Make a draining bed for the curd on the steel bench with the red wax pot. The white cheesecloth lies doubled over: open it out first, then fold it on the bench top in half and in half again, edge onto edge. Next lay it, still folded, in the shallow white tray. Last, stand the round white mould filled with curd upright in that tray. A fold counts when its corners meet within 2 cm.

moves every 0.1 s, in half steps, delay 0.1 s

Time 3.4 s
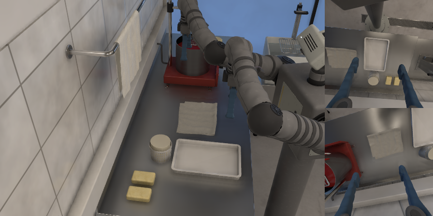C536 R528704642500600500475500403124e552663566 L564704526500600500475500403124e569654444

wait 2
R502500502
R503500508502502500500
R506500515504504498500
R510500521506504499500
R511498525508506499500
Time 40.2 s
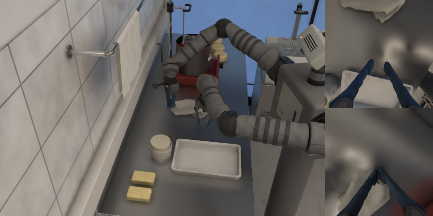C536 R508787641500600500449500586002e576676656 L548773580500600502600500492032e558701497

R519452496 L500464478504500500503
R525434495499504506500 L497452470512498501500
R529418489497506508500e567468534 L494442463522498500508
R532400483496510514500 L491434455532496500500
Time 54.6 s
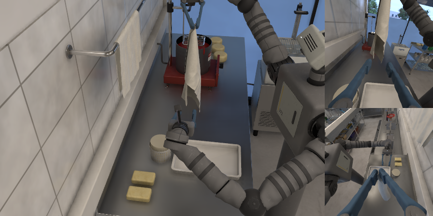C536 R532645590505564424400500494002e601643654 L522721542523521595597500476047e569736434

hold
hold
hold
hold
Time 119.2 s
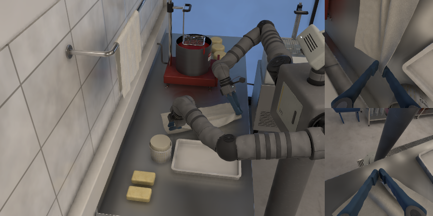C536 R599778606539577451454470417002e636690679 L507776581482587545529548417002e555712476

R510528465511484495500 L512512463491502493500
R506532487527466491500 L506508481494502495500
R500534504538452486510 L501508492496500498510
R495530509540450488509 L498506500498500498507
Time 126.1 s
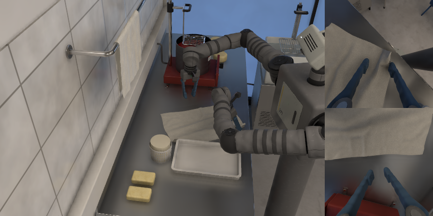C536 R535774647500600500406500467033e612701677 L591787595539590521548500412072e563724498

L507506489500500500509
L508508487
L507506489500500500505
L505506489
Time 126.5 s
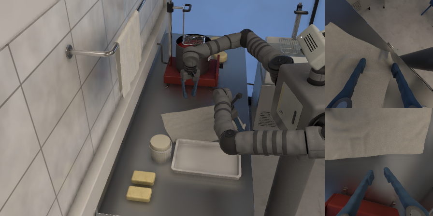C536 R535774647500600500406500467033e613701677 L592787593539590521548500412086e562725497

L505506491
hold
hold
L500496498
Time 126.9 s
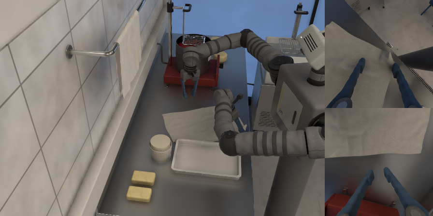C536 R535774647500600500406500467033e613701677 L592787592538590521548500412087e562725495

L500484498
L500462498
L502442500
L500440500
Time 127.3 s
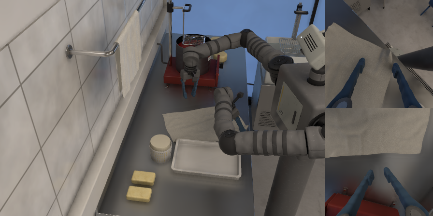C536 R535774647500600500406500467033e613701677 L592784592538590521548500412087e561723495

L500448500
L500468500
L500482500
hold
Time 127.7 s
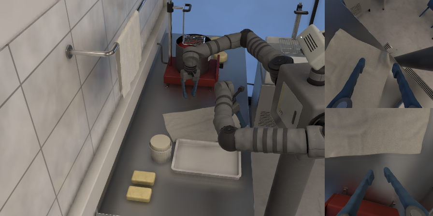C536 R535774647500600500406500467033e613701677 L592776592538590521548500412087e560718495

hold
hold
R509506491500502500500 L492500499498492502497
R520514480500506500500 L482498496494482503490
R538526464500512500500 L467494490489468505500
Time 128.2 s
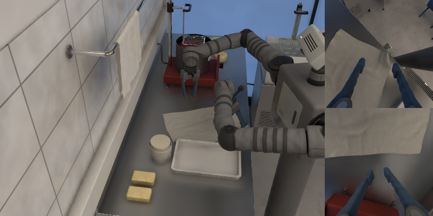C536 R535774647500600500406500467033e613701677 L592775592538590521549500413087e560718495

R550534451500516500500 L455490485485456506482e492488483
R554542446500516500500 L444488482481446508500
R550546449500514500500 L438488481479438510489
R536548464500510500500 L430490478475432511500
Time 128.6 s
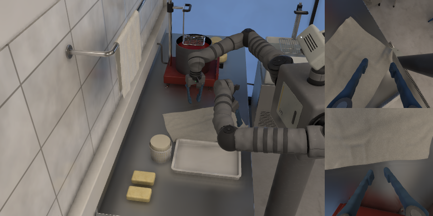C536 R541779641500600500404500473033e615700678 L587774590531592522564496423069e559715493

R523548478498506500500 L426492478474426513490
R509540491 L422496475472424513500
R502528498 L424498477474426513493e499472510
R495516508 L432500478477434511500
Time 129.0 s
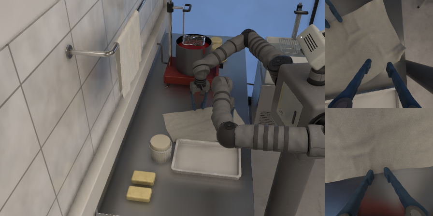C536 R547787635500600500402500479033e616701678 L573772586515597517592492462049e558709492

R492506515 L442500481479442510496
R487506527 L451502485483452508500
R482506536 L459502487485462508496
R479506542 L467502490487468507500
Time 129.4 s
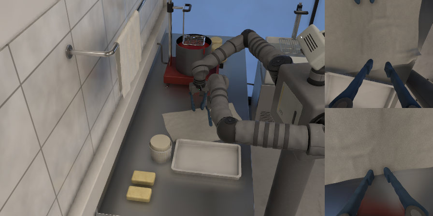C536 R546789637500600500402500479032e616701678 L562772583505600508600495498038e558706494

R479506540 L469502490489470505500
R484506534 L475500493491476505500
R489506527 L481500494494482503500
hold
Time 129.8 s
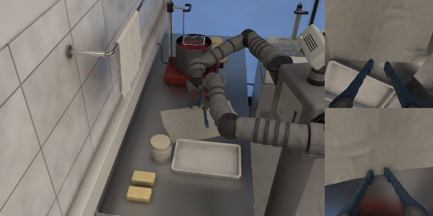C536 R543789643500600500402500479032e616701678 L557773581501600502599499516034e558703496

L496502500498496502497
hold
hold
R500506502 L500500500
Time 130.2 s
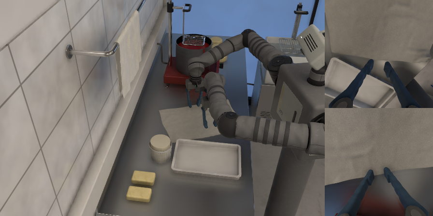C536 R542789645500600500402500479032e616701678 L556773581500600500598500521034e559703497

hold
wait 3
L511500507506510497500
L527500513513522495497
L552502524521542490500
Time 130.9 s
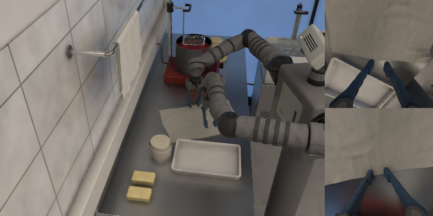C536 R542789645500600500402500479032e616701678 L556773581500600501598500519031e559703497

L571502532530558487494e495546471
L584502540536570484500
L592502542540576482500
L596504543540578482500
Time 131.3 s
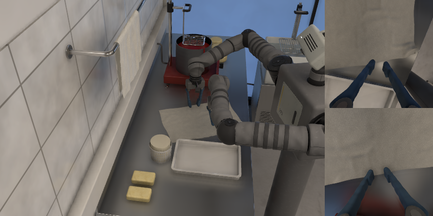C536 R542789645500600500402500479032e616701678 L565773585507599512600494494025e558709493

L602506546540576482496
L607514548538574482500
L611520551536570484500e526568523
L609528548534564486500
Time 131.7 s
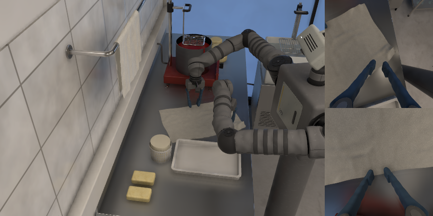C536 R542789645500600500402500479032e616701678 L584774593528592528583491444021e559719492

L602532544530556487500
L575538530521540490500
L546542519515524494500
L521542508508512497500
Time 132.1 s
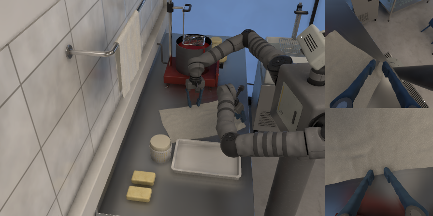C536 R542789645500600500402500479032e616701678 L601779601545584531558498419021e564729498

L508540503
L502532500
L500524500
L500514498
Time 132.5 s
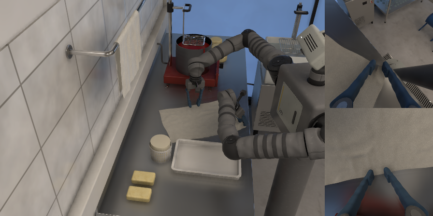C536 R542789645500600500402500479032e616701678 L604785602548582531554500416021e566733498

L500508498500500500507
L503506494
L503506492498500500515
L505506491
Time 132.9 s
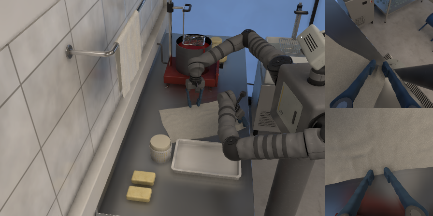C536 R542789645500600500402500479032e616701678 L604787602548582531554500416021e566734498

L505506489498500500509
hold
L503506492
hold
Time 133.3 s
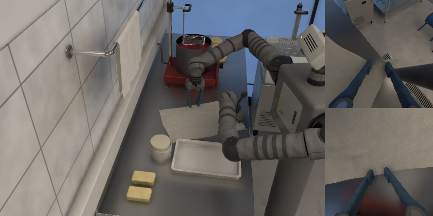C536 R542789645500600500402500479032e616701678 L605787600549582531554500416039e566734497

L500504496
L500494496500498500500
L496482496498496502497
L481462492494488503500
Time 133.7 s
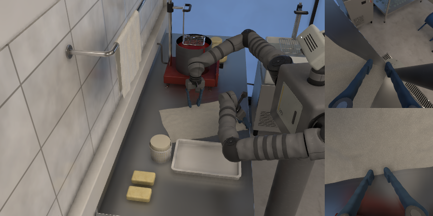C536 R542789645500600500402500479032e616701678 L605787599549582531554500416040e566734496

L457448485487474507493e480464484
L427444472477456509500
L401448463468438513500
L388460457462428514500
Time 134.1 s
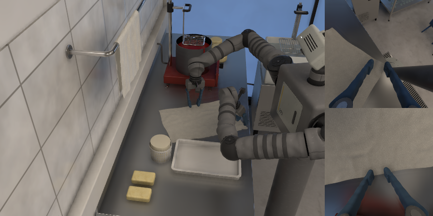C536 R542789645500600500402500479032e616701678 L601781598544584531562498421033e563729494

L386474455460424516500
L390486458460422518500
L392496458460422518500e491440509
L396500458460422518500e496446520
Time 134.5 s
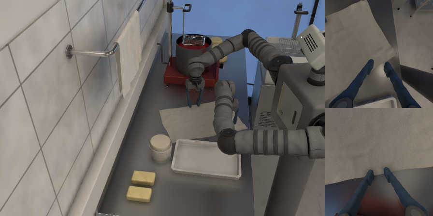C536 R542789645500600500402500479032e616701678 L583774590524594526589490455033e558716490

L400502459460424518500e501448528
L413500464466434516500
L431500472472446513500
L456500483481466508500
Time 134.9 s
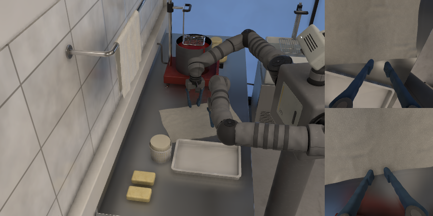C536 R542789645500600500402500479032e616701678 L563774583505600508600495506033e558707494

L479500492
L492500497
L496500500500498502500
hold
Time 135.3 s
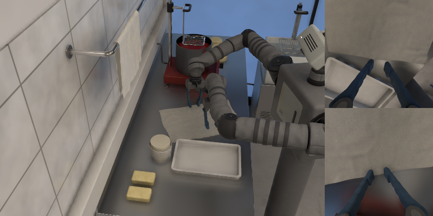C536 R542789645500600500402500479032e616701678 L558774580501600500598499521033e559704497

hold
hold
L500518500
L498536498
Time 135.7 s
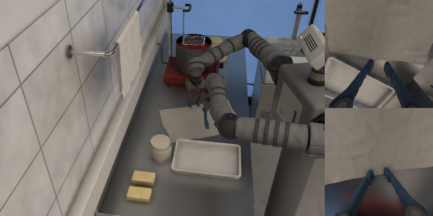C536 R542789645500600500402500479032e616701678 L557774580500600500598500521033e559704497

L498556496500498500500
L496566496
L498564498
L498554498
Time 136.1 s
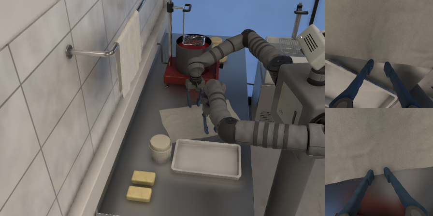C536 R542789645500600500402500479032e616701678 L557783580500600500598500522033e559709497

L500536500
L500522500
L498510500500500500497
R500506502500500500490 L498508500500500500490
R500510502500500500490 L500512500500500500490
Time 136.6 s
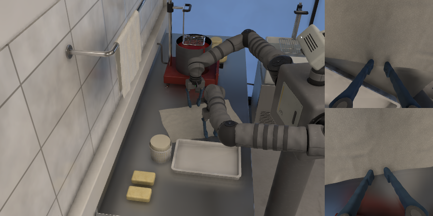C536 R542789645500600500402500479032e616701678 L557789580500600500598500522033e560713497

R500512502500500500490 L500514500500500500490
R500512502500500500490 L500514500498500500490
R500510500500500500490 L498514500498500500490
R500510500500500500490 L498512498498500500492
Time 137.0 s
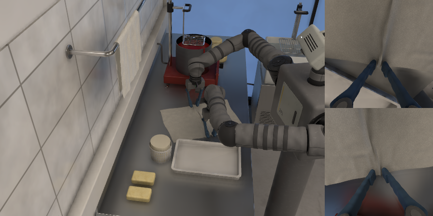C536 R542789645500600500402500480020e616701678 L557789580500600501598500522015e560713497

R500510500500500500494 L498512498500500500494
R500508500500500500495
hold
hold
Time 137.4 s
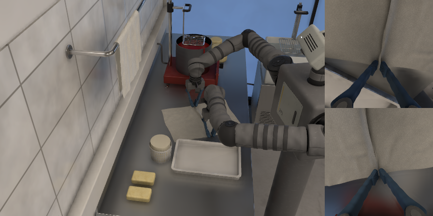C536 R542789645499600500402499480003e615701678 L557789580500600500598500522007e560713497

hold
R500500502 L498502498
R498490502 L498492498
R496474500 L496476498e498492500
R494458499 L492458499
R490444499500502500500 L480444500500502500500
